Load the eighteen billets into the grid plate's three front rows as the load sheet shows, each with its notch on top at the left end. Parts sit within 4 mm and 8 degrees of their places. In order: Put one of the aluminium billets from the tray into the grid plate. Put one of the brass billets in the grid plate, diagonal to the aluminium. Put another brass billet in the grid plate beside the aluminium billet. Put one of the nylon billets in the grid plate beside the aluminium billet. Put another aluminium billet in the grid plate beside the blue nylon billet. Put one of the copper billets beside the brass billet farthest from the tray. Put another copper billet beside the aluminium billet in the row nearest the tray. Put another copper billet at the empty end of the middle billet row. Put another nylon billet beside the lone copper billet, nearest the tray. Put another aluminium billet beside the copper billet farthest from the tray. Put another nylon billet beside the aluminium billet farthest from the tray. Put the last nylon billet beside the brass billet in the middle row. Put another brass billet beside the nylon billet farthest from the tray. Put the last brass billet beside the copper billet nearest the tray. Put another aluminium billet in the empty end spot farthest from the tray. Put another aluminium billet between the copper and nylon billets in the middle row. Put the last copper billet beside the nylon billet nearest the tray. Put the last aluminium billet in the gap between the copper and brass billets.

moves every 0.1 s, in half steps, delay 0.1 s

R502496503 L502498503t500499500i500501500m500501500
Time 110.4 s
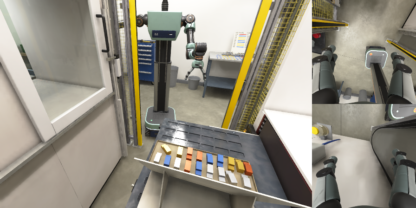C530 R372594576500600500600500494126t500425646i512574647m488574647e383520654 L581601524500600500400500506126t500575645i512426647m488426647e585568599

R501506504500502500500 L502500503t500491500i500509500m500509500
R499522506500506500500 L502502503500498500500t500488500i500512500m500512500
R498548514498516501500 L504504505500494500500t500489500i500511500m500511500
R494576522498526501500 L506506508500490500500t500491500i500511500m500511500
R491596539500534500500 L505506511498490501500t500493500i500511500m500511500
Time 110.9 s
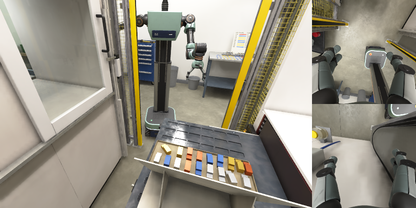C530 R371605578500600500598500482126t500425646i512574647m488574647e386529655 L581602525500600500400500502105t500562646i512440647m488440647e585569600

R495604554500540500500 L505508511498488501500t500494500i500511500m500511500
R499596570498542501500 L505510511500488500500t500494500i500511500m500511500
R505590581498544501500 L505510511500488500500t500494500i500511500m500511500
R511582589500544500500 L505510511500488500500t500493500i500511500m500511500
R519576593500542500500 L508510511500488500500t500492500i500511500m500511500
